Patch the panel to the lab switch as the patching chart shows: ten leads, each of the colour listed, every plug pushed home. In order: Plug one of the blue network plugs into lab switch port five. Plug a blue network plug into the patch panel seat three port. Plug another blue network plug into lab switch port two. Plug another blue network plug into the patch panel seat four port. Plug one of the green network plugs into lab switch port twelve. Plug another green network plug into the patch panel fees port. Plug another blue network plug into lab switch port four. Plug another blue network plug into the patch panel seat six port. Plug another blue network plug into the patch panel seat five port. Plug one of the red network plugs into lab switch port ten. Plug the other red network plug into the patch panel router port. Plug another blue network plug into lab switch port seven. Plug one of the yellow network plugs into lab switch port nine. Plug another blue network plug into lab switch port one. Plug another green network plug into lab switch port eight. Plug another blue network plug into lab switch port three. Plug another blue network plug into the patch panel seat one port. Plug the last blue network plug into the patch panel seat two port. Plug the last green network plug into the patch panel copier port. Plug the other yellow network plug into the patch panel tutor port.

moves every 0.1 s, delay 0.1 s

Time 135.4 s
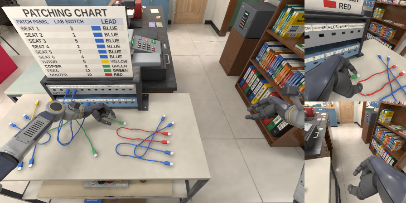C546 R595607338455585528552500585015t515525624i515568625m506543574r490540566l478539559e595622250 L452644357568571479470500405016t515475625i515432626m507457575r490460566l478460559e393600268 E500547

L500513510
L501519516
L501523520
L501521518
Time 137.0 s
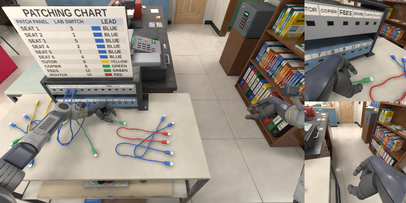C546 R595607338455585528552500585015t515525624i515568625m506543574r490540566l478539559e595622250 L449655368568571483476500403016t515475625i515432626m507457575r490460566l478460559e401604277 E500547

hold
L501499499
L505501498e499498502
L510503496t500499500i500501500
L515506494
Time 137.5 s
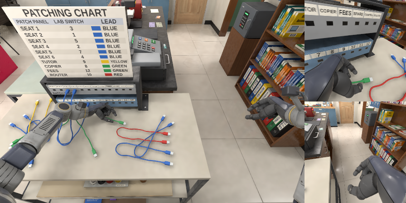C546 R595607338455585528552500585015t515525624i515568625m506543574r490540566l478539559e595622250 L450656368568571483476500403016t515475625i515432626m507457575r490460566l478460559e400603277 E500547

L519509493
L516511495t500499500
L510512496t500495500i500505500
L505510498t500494500i500506500
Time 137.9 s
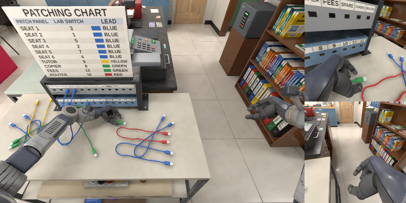C546 R595607338455585528552500585015t515525624i515568625m506543574r490540566l478539559e595622250 L457660366568571483476500403014t515474625i515433626m507457575r490460566l478460559e402606276 E500547

L502506499t500494500i501506500
L500503499t500494500i501506500
Lt500495500i501506500
Lt499494500
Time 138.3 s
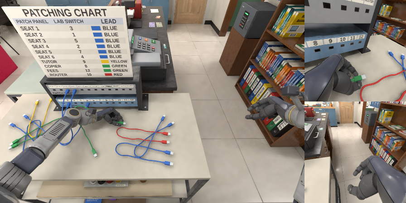C546 R595607338455585528552500585015t515525624i515568625m506543574r490540566l478539559e595622250 L458663366569571483476500403004t515467625i516439626m507457575r490460566l478460559e403607276 E500547

Lt501488496i502513496m500500498r500500499l501500499
Lt502478492i504522491m500500497r500500497l501500497
Lt502478492i504523491m500500497
L500498499t501484495i501517494m500500497r500500497
